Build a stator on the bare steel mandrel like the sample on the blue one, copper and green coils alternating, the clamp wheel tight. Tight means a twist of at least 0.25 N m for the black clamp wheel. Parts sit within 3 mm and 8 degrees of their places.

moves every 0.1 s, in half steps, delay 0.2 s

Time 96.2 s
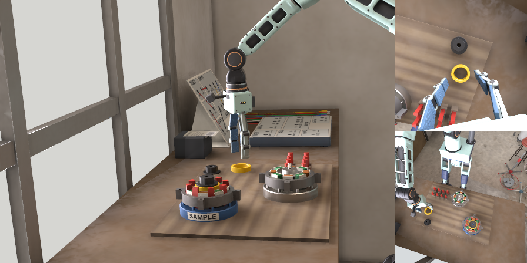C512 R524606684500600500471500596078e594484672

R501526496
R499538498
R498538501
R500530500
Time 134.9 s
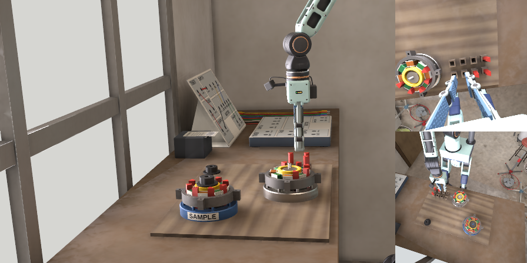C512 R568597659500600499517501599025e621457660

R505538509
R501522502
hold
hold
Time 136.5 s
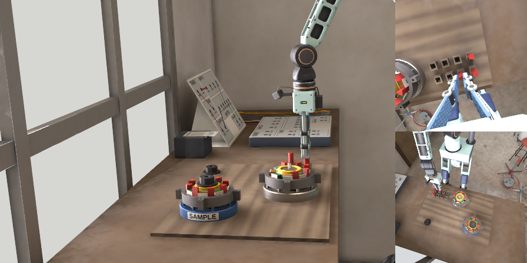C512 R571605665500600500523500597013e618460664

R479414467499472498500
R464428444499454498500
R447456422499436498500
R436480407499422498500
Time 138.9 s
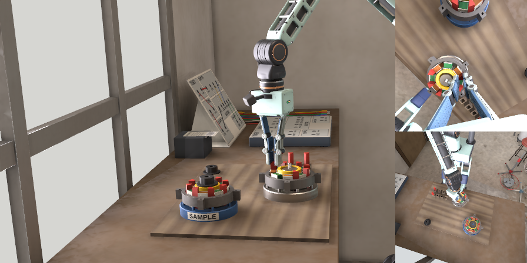C512 R543599625500600501420499560013e600471657

hold
hold
R500500500500500500514
R500500500499500498507
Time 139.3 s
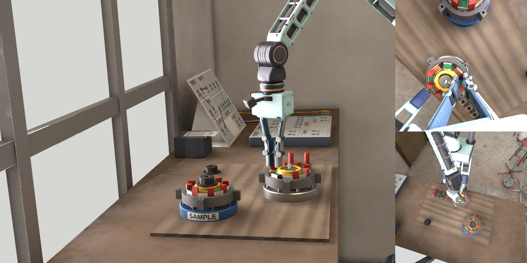C512 R543600625500600501420499560013e600471657

hold
R500500500
R500494500
R501482502501502502500
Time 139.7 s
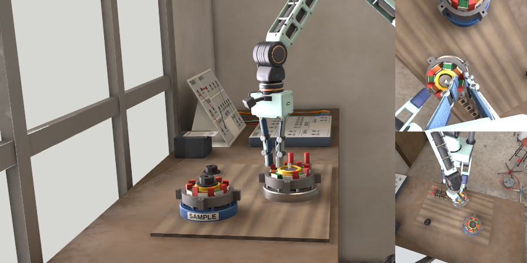C512 R543600625501600500420500560020e600471657

R504476511501508502500
R511478528500518500500
R518486553499532498505
R526494576500548500500
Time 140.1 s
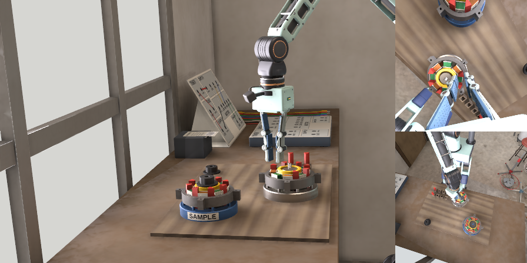C512 R544596627500600501422499563020e602469657

R532498597500560500500
R538500610500568500500
R540500617500572500500
R540500617500572500500
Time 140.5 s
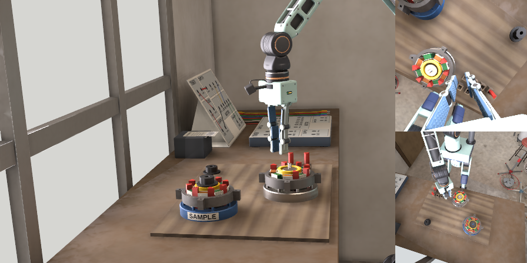C512 R551595648500600500458500591025e612463662

R537500608499566498500
R532504591499556498500
R523506568502542499500
R515506543502528499500
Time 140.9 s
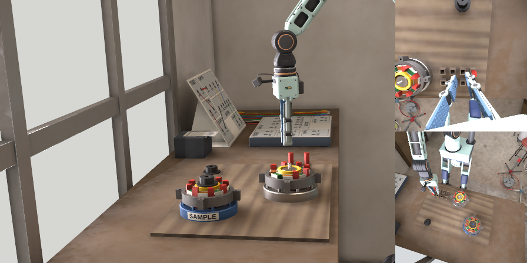C512 R560595671500600499507501600025e619461666

R509504522502516499500
R503504510
hold
hold
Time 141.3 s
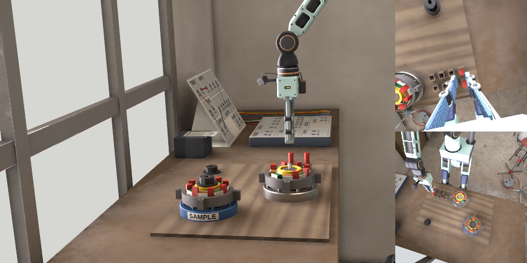C512 R562596678500600500521500598025e620461667

hold
R500512500500502500500
R499526498500504500500
R501536497
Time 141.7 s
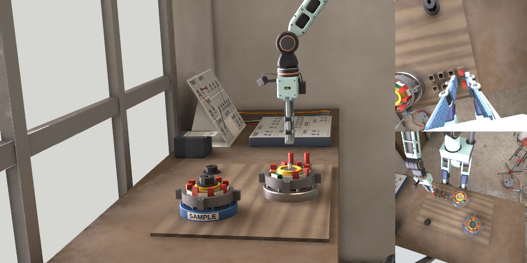C512 R562597678500600500522500598025e619461668

R502538499500502500500e478518517
R500530500
R500518500
R500508500
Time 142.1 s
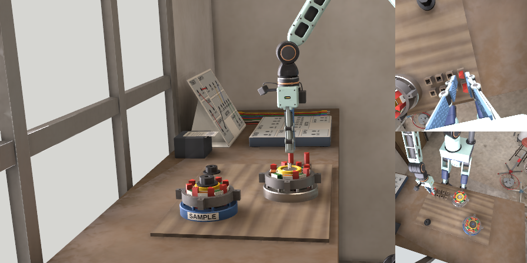C512 R562604677501600500523500597025e615464670

hold
hold
R500498500500500500475
R500500500
hold
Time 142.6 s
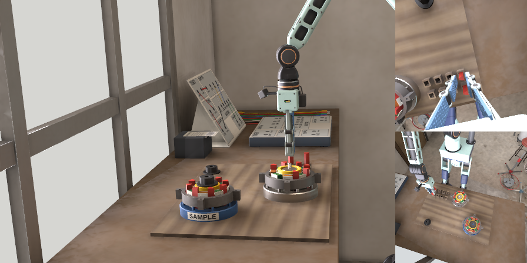C512 R562606678500600500523500597025e614465671

hold
hold
hold
hold
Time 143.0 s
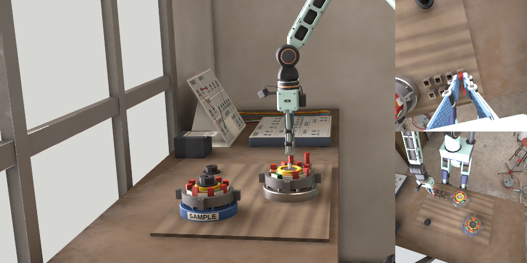C512 R562606678500600500523500597013e614465671

hold
R499482498
R499458498
R498428492500492500500
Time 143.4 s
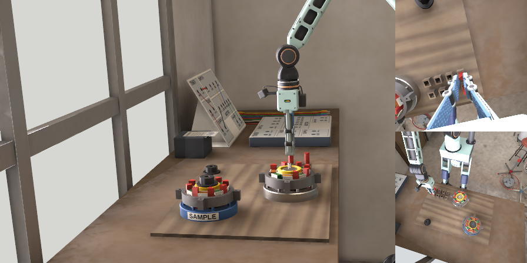C512 R562606678500600500523500597013e614465671

R494412481500482500500
R489418464499466498500
R482436447499452498500
R474462429499432498500
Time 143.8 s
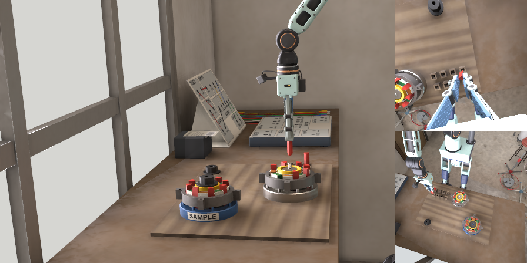C512 R561592675500600500517500599013e622459666

R470488411500418500500
R467500401500410500500
R464500396498404501500
R463500394498402501500e462522505
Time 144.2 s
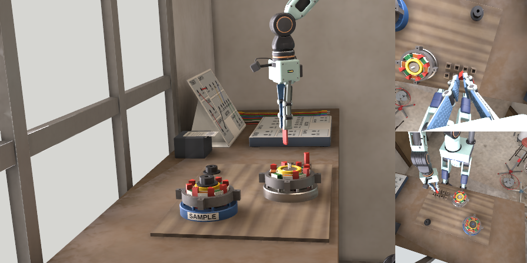C512 R556583661500600501469499595013e624456662

R466500395498404501500e456528505
R467500399498408501500e454528500
R469500405498414501500e451530496
R474504422500428500500e455530495
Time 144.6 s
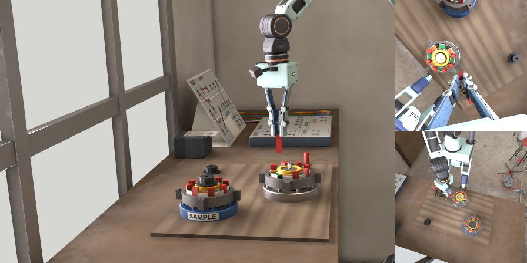C512 R547583635500600500409500542013e612463661

R480510441499444503500
R486516460499462503500
R492520475498478501500
R496514489
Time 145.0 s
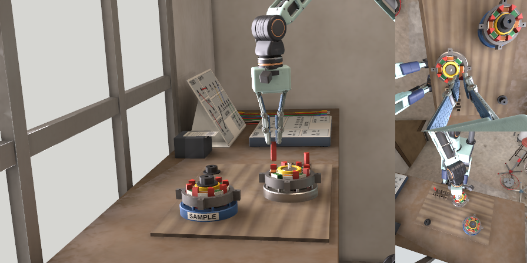C512 R542584620500600501400500496013e605467660

R499504498500498500500
hold
hold
R497506499
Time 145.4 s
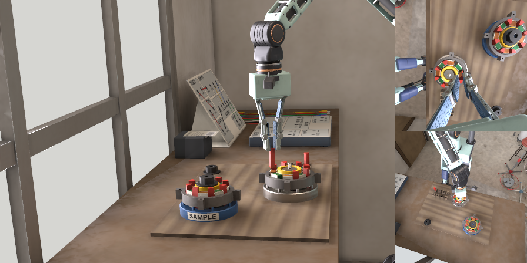C512 R541587617500600500401500486013e602470660

R497516499
R499530498
R502540499
R500544500
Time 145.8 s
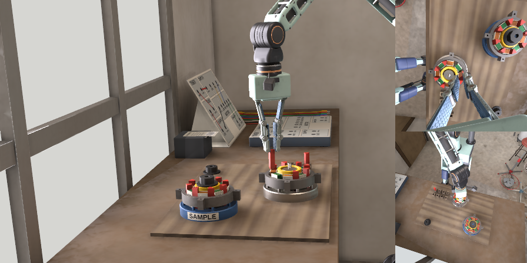C512 R541588617500600500401500486013e601471660

R500542500
R500530500
R500518500
R500508500
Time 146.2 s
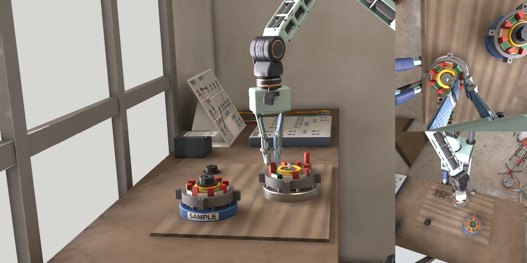C512 R541598617501600500401501486013e596475659

hold
hold
R500500500500500500514
R500500500500500500507
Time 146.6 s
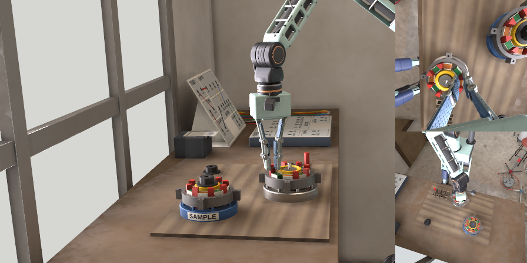C512 R541600617500600500401500486013e596476659

hold
hold
R501498502
R501484504500502500500
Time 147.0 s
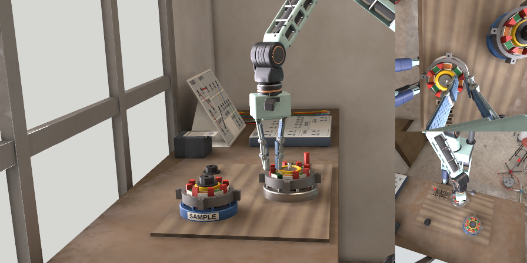C512 R541600617500600500401500486020e596476659

R504472507500506500500
R510474518500518500500
R519484534500534500505
R530492556500552500500
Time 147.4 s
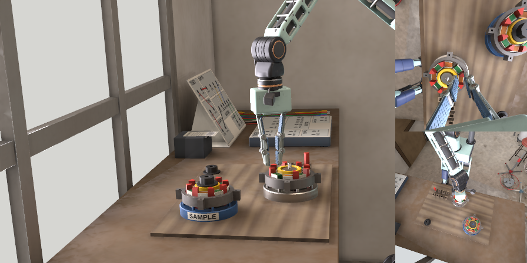C512 R541596618500600500401500490020e598474660

R541496573500568500500
R548500588500584500500
R554500601499594498500
R557498604499598498500e555468510
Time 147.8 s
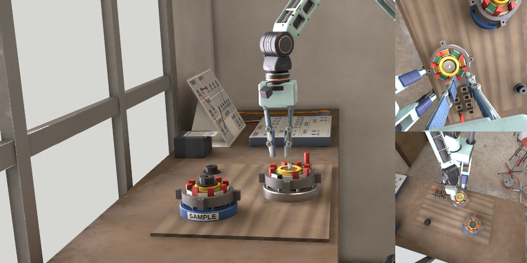C512 R550594634499600500409499542025e609464661

R559500603502598499500e552472507
R556502600502596499500
R555502598499596498500
R547502586499584498500
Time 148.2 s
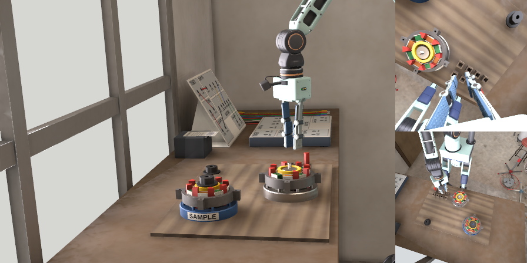C512 R563594656500600500462500592025e621458663

R539508572502568499500
R529530552502548499500
R519552536501532497500
R510552520501518497500
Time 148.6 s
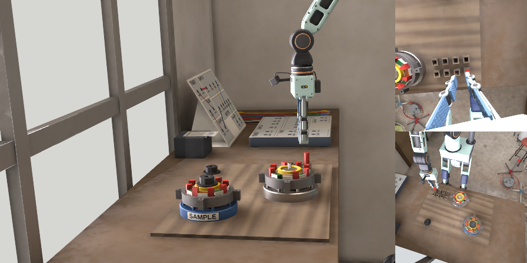C512 R572596671500600500511500599025e626456663

R504538505
R502520499
hold
hold
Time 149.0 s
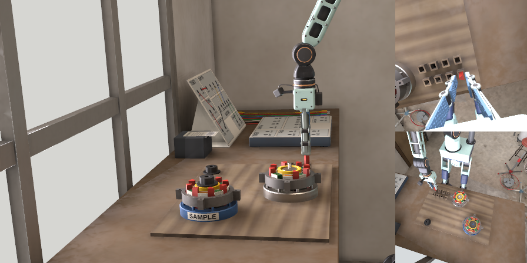C512 R574606675501600500522500598025e620461667

hold
R500500500500500500475
hold
hold
hold
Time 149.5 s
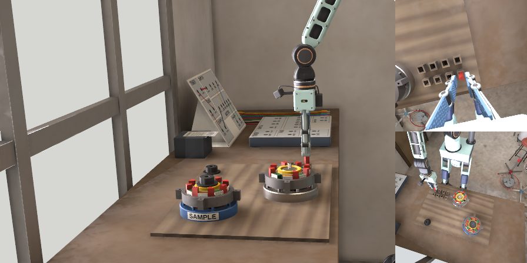C512 R574606675501600500522500598019e619461667

hold
hold
R500488500
R500468500
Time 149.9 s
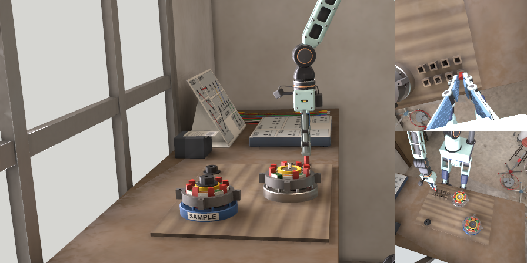C512 R574606675501600500522500598013e619461667

R499442498500496500500
R496416493500492500500
R493410485500482500500
R490422474497470499500
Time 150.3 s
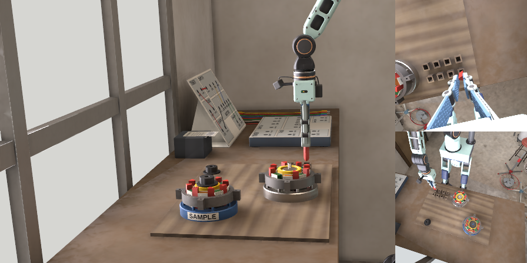C512 R574597674500600500520500598013e624458665

R482448464497456499500
R480478454499444498500
R476498443500432500500
R471502432500418500500
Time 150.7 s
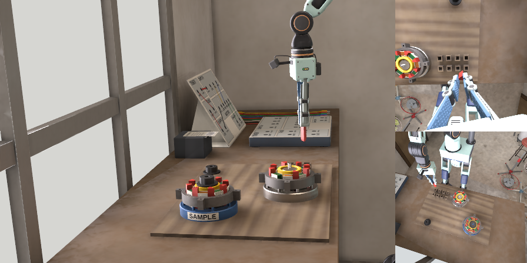C512 R570582667501600500487500599013e633452657

R466500423500408500500e476510511
R464500419498404501500
R464500419498402501500
R466500416498402501500
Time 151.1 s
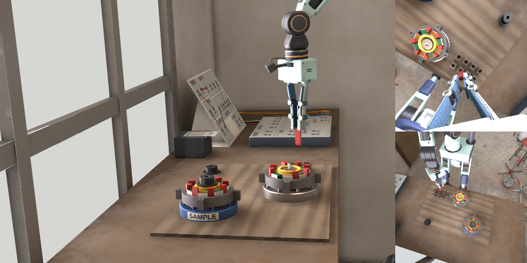C512 R563582651501600501428500570013e628454659

R465500414498400501500
R465500414498402501500
R466500416498402501500
R467500420501406502500
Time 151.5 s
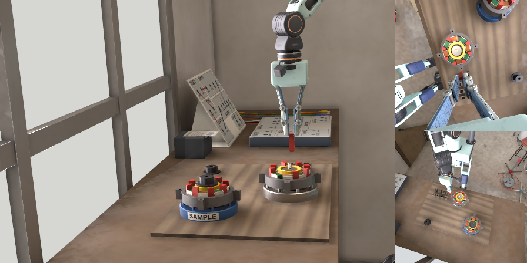C512 R555582632500600500400500502013e619459661

R470500430499416503500
R473500439498428501500e454534508
R476504451498440501500e458534507
R481508460500452500500e465528500
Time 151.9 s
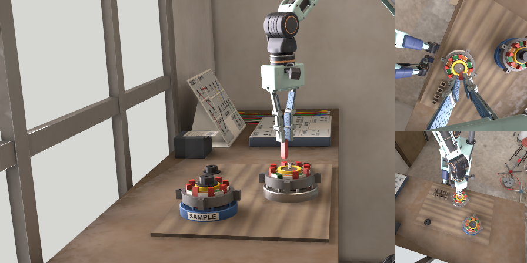C512 R549582618500600500416500446013e610464661

R489514470500466500500
R492522481499478503500
R496522493499488503500
hold
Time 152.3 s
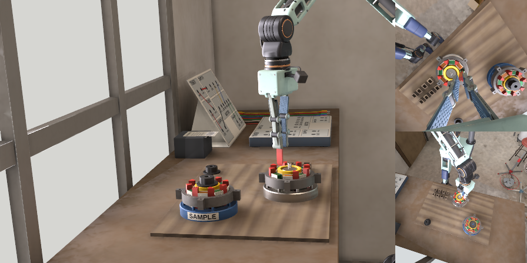C512 R545584610500600500437500422013e602470662

hold
hold
R502508499
R501516497
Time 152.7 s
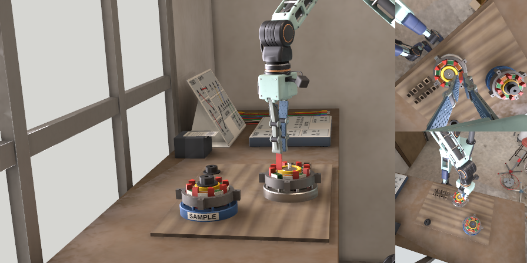C512 R545587609499600500440500420013e600472662

R501530497500502500500
R500542500
R500546500
R500540500500500500500
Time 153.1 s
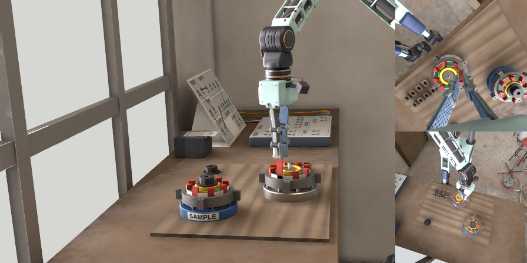C512 R545591609499600500439500420013e599473661

R501530502
R498518501
R498508501
hold
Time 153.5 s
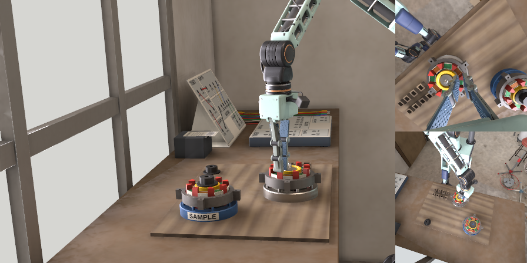C512 R545599609500600500440500420013e595477661

R501500502
hold
hold
R500500500500500500514
R500500500500500500507
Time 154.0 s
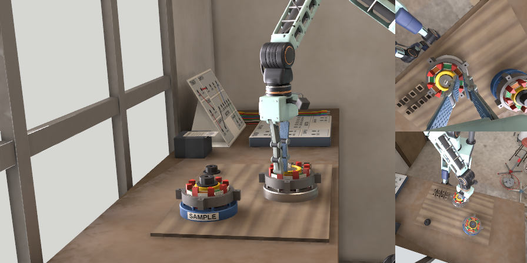C512 R545600609500600500440500420013e594478661

R500500500
R500500500
R500498500
R500484500
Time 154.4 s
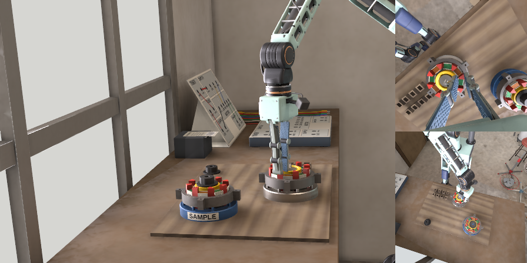C512 R545600609500600500440500420020e594478661

R499470503
R495472510500502500500
R488482521500506500500
R476492539500508500500
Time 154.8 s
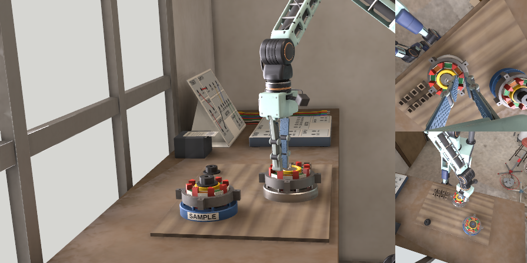C512 R545596610499600500439500420020e597475661

R467498556500510500530
R455502572499516498500
R446500588500520500500
R436500599500520500500
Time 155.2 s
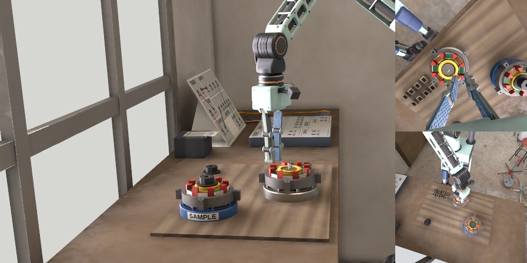C512 R539594619500600500434500425028e597477667

R432502607502522499500e492536540
R433502609502522499500
R433502609501522502500
R433502609501524502500
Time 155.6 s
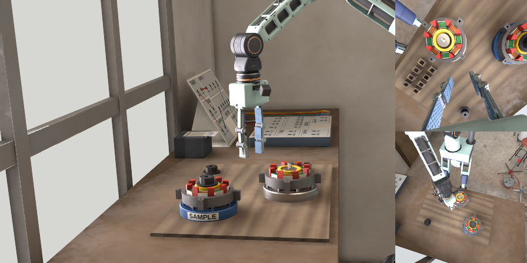C512 R525594641501600500423500437050e596484675

R434502606503522501500
R440502598503520501500
R447506585501518502500
R457530570501516502500
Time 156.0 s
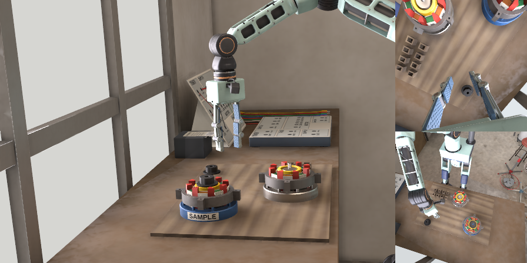C512 R513595662501600500414500449050e592492679

R465554555503512501500
R473554535503508501500
R483540520
R492520509
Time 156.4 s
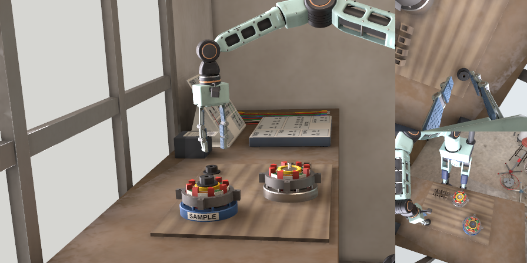C512 R502602680501600500408501460050e585507681

hold
hold
hold
R499512498
